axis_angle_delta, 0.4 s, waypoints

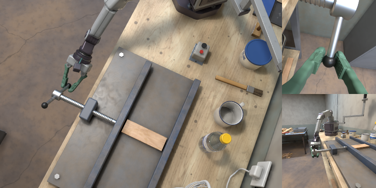R 630 209 880, 67 51 -54, 63 -77 6, 16. Camera 532 578 1949, -14 -22 -96, -94 34 6

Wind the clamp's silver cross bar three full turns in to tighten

position: -2.1 -2.0 7.1; rotation: 0.68 -0.73 -0.04 4.1; gripper: 1.0
